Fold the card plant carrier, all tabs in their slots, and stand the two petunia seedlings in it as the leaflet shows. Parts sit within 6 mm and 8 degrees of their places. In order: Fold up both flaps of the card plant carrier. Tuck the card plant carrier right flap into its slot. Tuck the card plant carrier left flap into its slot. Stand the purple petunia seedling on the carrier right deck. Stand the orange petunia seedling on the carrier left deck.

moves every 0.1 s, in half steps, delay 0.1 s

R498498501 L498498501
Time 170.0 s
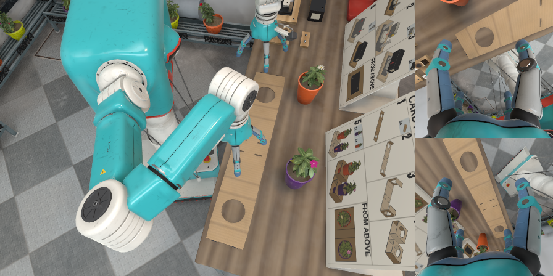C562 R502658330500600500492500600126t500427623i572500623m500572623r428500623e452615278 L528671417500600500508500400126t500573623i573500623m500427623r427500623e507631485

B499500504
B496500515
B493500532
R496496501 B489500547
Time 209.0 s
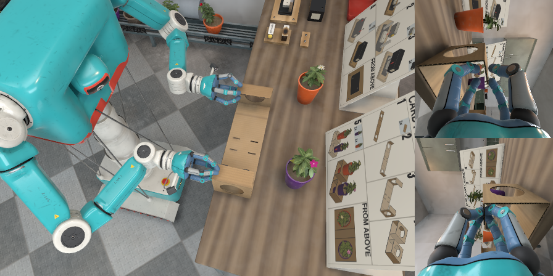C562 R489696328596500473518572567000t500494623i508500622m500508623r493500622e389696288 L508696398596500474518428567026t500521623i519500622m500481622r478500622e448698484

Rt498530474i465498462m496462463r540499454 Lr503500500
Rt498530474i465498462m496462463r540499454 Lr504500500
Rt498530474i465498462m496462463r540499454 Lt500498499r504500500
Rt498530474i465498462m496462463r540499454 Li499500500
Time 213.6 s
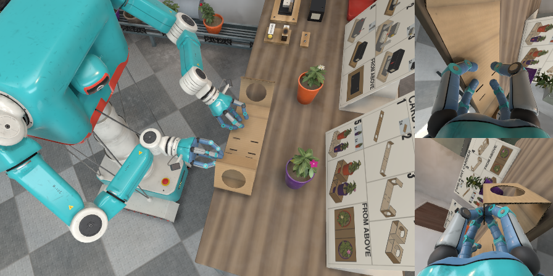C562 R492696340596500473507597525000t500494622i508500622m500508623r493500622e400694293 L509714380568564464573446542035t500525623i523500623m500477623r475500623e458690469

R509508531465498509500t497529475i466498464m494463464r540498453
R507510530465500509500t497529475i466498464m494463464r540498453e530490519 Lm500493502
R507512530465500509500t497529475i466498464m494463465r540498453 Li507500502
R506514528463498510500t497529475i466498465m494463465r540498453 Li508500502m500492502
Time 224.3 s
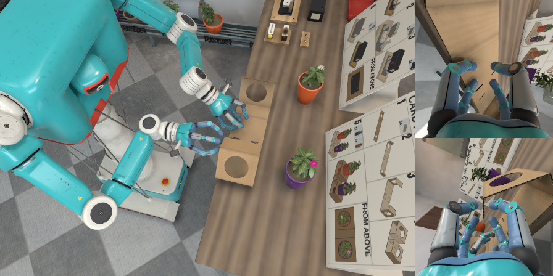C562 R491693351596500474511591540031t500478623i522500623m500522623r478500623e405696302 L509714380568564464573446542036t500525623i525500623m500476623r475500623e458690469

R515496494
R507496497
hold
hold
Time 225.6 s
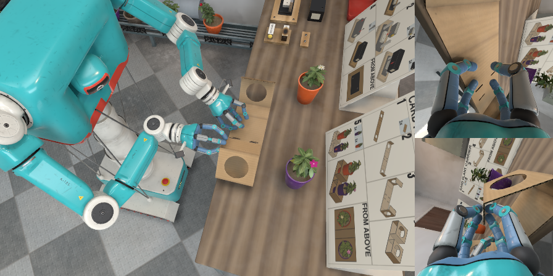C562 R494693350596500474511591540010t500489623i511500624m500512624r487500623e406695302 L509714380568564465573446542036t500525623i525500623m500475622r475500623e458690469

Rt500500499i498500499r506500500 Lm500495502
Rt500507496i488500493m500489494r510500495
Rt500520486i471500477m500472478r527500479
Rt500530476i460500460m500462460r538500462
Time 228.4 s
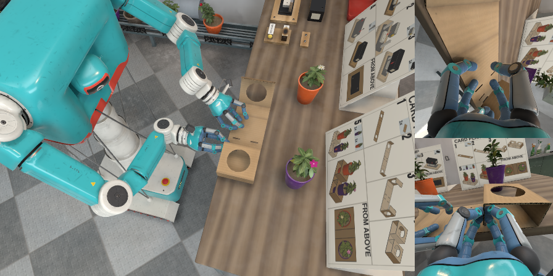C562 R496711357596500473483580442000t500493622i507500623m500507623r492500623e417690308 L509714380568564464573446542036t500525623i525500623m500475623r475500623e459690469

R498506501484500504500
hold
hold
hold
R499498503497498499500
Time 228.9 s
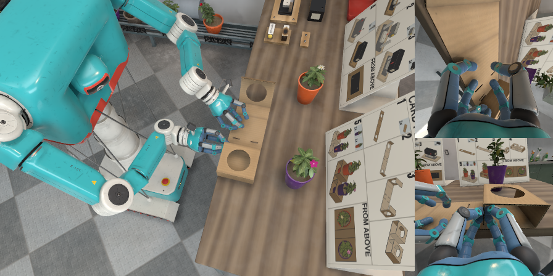C562 R496712357596500473481574435000t500493622i507500623m500507623r492500623e417689308 L509714380568564465573446542036t500525623i525500623m500475623r475500623e458690469

R500500504496498500500
R500502504494498502500 Li510500502
R499502503494498502500
R499502503494500500500
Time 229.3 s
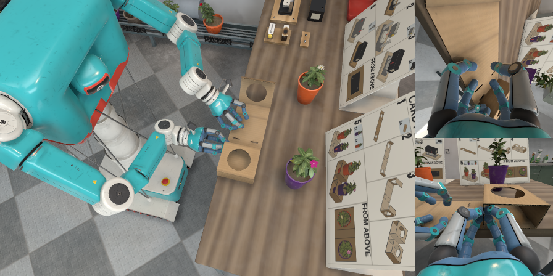C562 R497713357596501473481572433000t500493622i507500623m500507623r492500623e418689309 L509714380568564465573446542036t500525623i525500623m500475623r475500623e459690469

R499502503494500500500
R499502503494498502500
R498502501496498501500
R498502501 Lm500494502
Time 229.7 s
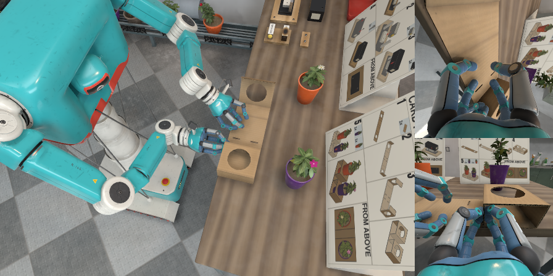C562 R497714358596500473480569430000t500493622i507500623m500507623r492500623e418689310 L509714380568564464573446542037t500525623i525500623m500475623r475500623e459690469

R498504501
R498508501
R498510501
R498514501
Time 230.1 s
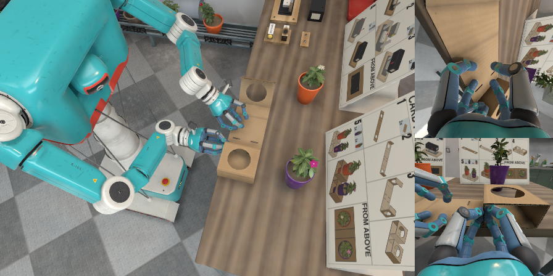C562 R497714358596499473481569430000t500493622i507500623m500507623r492500623e418689310 L509714380568564464573446542037t500525623i525500623m500475623r475500623e458690469

R498516501
Rt500528476m501461455r538500456 Lm500495502
Rt500529474i460500455m500461456r538500458 Li509500502
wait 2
R498510501
R498506501
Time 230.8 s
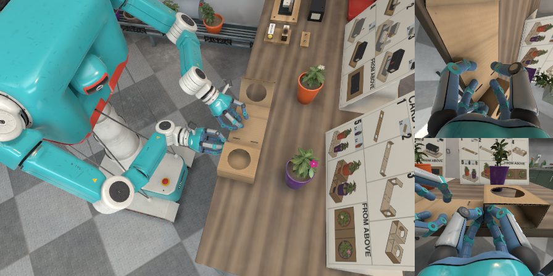C562 R497714358596498473482569430000t500493622i507500623m500507623r492500623e418690310 L509714380568564464573446542036t500525623i525500623m500475624r475500623e458690469

R498502501 Lm500495501
R498498501
R498496501 Li508500503
R498494501
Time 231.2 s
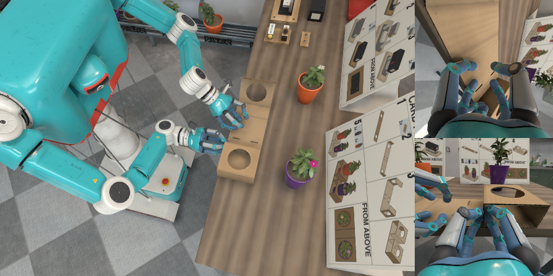C562 R497714358596500473481569430000t500493622i507500623m500507623r492500623e418689310 L509714380568564464573446542037t500525623i525500623m500475623r475500623e459690469

hold
R500494500 Li508500502m500495501
hold
hold
R501498502
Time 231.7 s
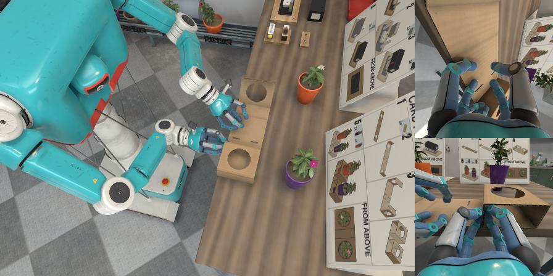C562 R497714358596500473480569430000t500493622i507500623m500507623r492500623e418689309 L509714380568564465573446542037t500525623i525500623m500475623r475500623e459690469

R501502502
R499502503
R498502501
hold
R498500501
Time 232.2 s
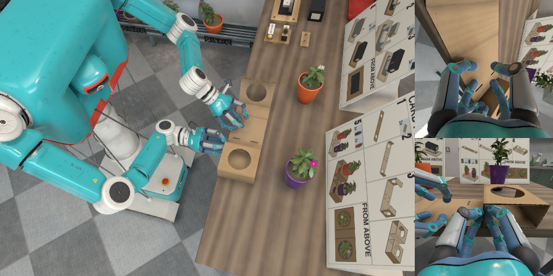C562 R497714358596500473481569430000t500493622i507500623m500507623r492500623e418689310 L509714380568564465573446542037t500525623i525500623m500475623r475500623e459690469

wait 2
Rt500517489i475500481m500475481r524500482
Rt500499500i499500500m500499500r501500500 Li507500502
Rt500499500i501500500m500501500r499500500
Rt500498500i502500500m500502500r498500500
Ri501500499 Lm500496501
Rt500500499
Rm500500499
Rr499500499
Li507500501m500496500
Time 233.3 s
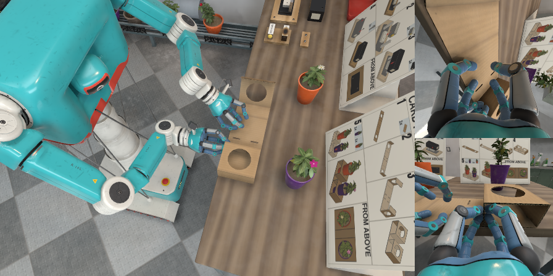C562 R497714358597500474481569430007t500490622i511500623m500510623r490500622e418689310 L509714380568564465573446542037t500525623i525500623m500475623r475500623e458690469

Ri499500499
hold
Rr498500500
Rt500501499r498500501 Li507500502
R496498501t500498499i501500499m500501499r496500501
R494496502i501500500r495500502 Lm500497502
R492496501i501500500m500501500
R490496502t500500501r499500500
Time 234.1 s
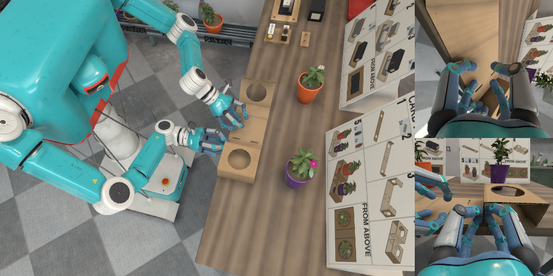C562 R496715358597500474481568430009t500489621i511500623m500511622r488500623e417690309 L509714380568564465573446542037t500525623i525500623m500475623r475500623e458690469

R486496503i501500501m500501501r501500500
R483496506t500500501i502500500m500502500 Li506500503
R483496506t500499501i502500500
R484498504
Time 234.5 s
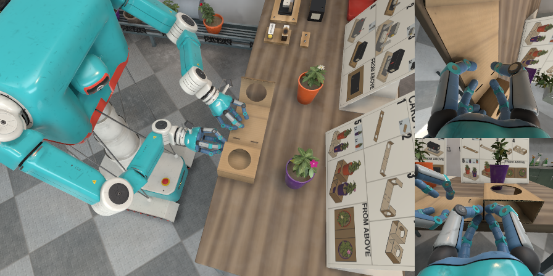C562 R493714359597500474481568430010t500488622i512500623m500512623r487500623e417690309 L509714380568564464573446542037t500525623i525500623m500475623r475500623e459690469

R490498502
Rt500499500r499500500
hold
hold
R496494500501500504500t500491500i508500500m500508500r492500500 L501504502t500498500i502500501m500500501r501500500
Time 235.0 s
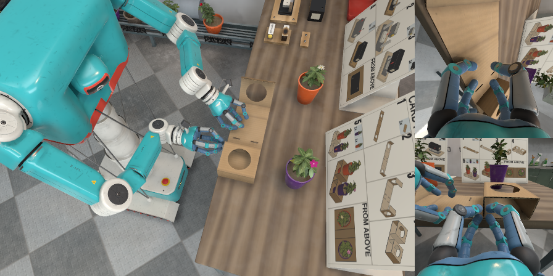C562 R491714359597500474481568430013t500487623i514500623m500513623r487500623e416691309 L509714380568564465573446542037t500525623i525500624m500475623r475500623e459690469

R490488497503498507500t500488500i511500500m500512500r489500500 L501500504i501500500m500501500
R489484493506498511500r490500500 L500494504499500498500
R488482492507496512500 L499490503499500496500r501500500
R489478487508496516500 L494486502498500494500i500500499
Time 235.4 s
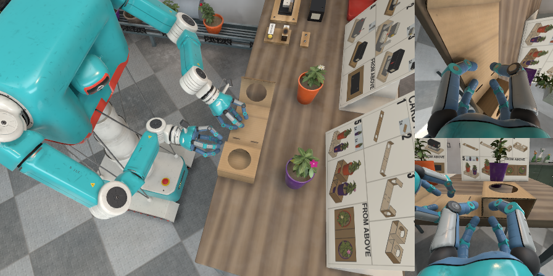C562 R490713359597506475478569431033t500476623i522500623m500522623r478500623e415690306 L509714380568564465573446542034t500523623i525500624m500476624r476500623e459690469

R490472485507498519500 L489484504498498494500i499500500
R492470484506496521500 L484484508493496492500i498500500
R496470482505494524500 L481482511489492487500
R499470479505494524500 L475480514486490484500
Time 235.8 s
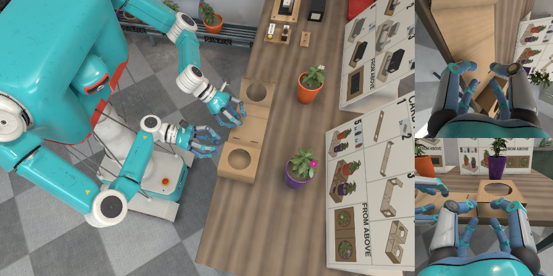C562 R488709355595521478470569434037t500475623i524500623m500525623r475500623e415686299 L507711381571560464570444545034t500523623i525500623m500476623r476500623e457691471

R502472476505494524500 L472478517484488485500
R504472477505494524500 L472478523482488485500
R506474481504494522500 L474478527480488486500
R508476482504496522500 L476476532475484486500
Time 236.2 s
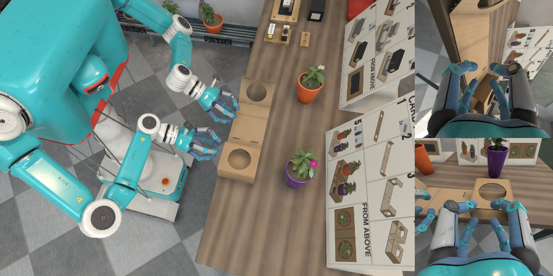C562 R488703351591539484461565435037t500475623i524500623m500525623r475500623e415679291 L502707385580547464559443557034t500523623i523500623m500476623r476500623e452697475

R512478485504498522500 L480474537472482487500
R515482488503498520500 L487474539470484488500
R518488491503496518500 L492476541470484488500
R518492491502496516500 L496476542470484488500
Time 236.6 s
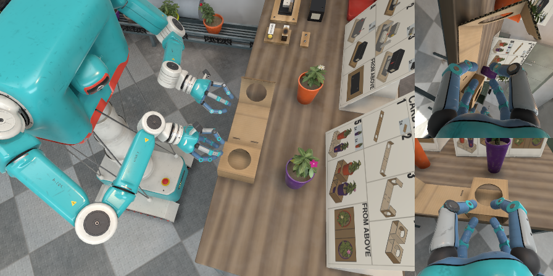C562 R490700347584553488452560436037t500475623i524500623m500525623r475500623e418672287 L498702393588532466547452574034t500523623i523500623m500476623r476500623e443702481

R519494493501498515500 L501474542470486488500
R518494496502498510500 L505476543470488488500
R514500497501498508500 L508480540471490490500
R511502496 L511484534473492491500
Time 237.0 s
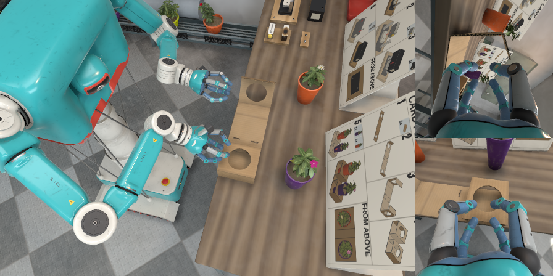C562 R494699346578562490448556435037t500475623i524500623m500525623r475500623e420667287 L499697402594517470534467588034t500523623i523500623m500476623r476500623e436706487

R509502497501500502500 L512486527475494490500
R506504498501500502500 L512488521478494491500
R504504499 L511492517478496493500
R502502499 L508492510483498496500
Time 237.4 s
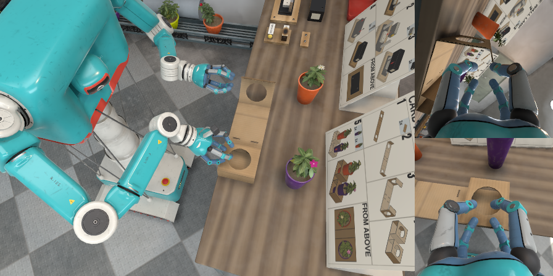C562 R497701345576564491446554436037t500475623i524500623m500525623r475500623e420667287 L502694409596505473528483595034t500523623i523500623m500476623r476500623e430707491

R500502500 L507494506487498500500
L508492504487500500500
R498500501 L508494504487500500500
R498502501m500500501 L508494504490500502500
